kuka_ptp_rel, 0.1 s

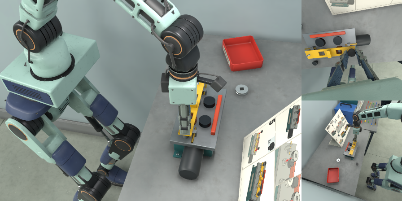R joints 6 27 -4 92 2 62 150, 539 -85 134, 0 0 -100, 33 -94 0, 28. Torso joints 330. Camera 772 -605 862, -36 57 -74, 89 44 -10

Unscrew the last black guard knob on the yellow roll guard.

PTP_REL {A1 1.54, A2 0.01, A3 2.02, A4 -0.01, A5 -1.02, A6 0.01, A7 -10.77}
GRIP(0.4)
